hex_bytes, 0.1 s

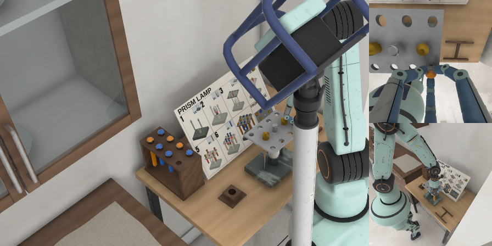R 289 1245 1256, 0 100 0, 97 0 24, 18, tips 0 -16 146, 15 8 146, -16 9 146. Base. Camera 2231, -6 70 72, 100 9 0

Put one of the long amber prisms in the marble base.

800801814800800800FA4800800800800800800800800800800800800
